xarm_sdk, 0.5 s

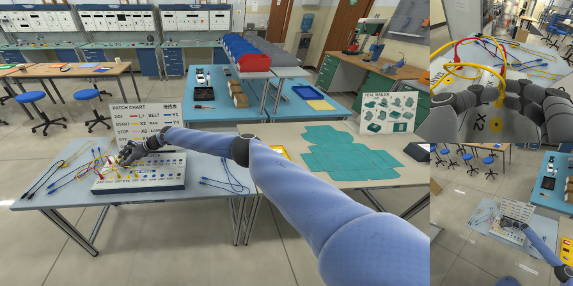R 901 457 70, 1 89 -46, 99 4 11, 3, tips 0 -15 157, 15 8 159, -15 13 159. Base. Head -5 38. Camera 144 -9 756, 78 -7 -62, -9 -100 0
arm.set_servo_cartesian([900.8, 456.8, 70.2, 166.2, -61.5, 104.8])
arm.set_gripper_position(16)
arm.move_thumb(0.0, -14.5, 156.7)
arm.move_index(15.2, 8.4, 159.3)
arm.move_middle(-15.2, 13.2, 159.3)
base.move(0.0, 0.0, 0.0)
head.move(-5.0, 38.1)

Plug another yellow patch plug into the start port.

arm.set_servo_cartesian([901.4, 456.9, 70.0, 166.2, -61.5, 104.8])
arm.set_gripper_position(120)
arm.move_thumb(0.0, -22.6, 158.5)
arm.move_index(15.2, 21.2, 160.1)
arm.move_middle(-15.2, 21.1, 159.8)
base.move(0.0, 0.1, 0.0)
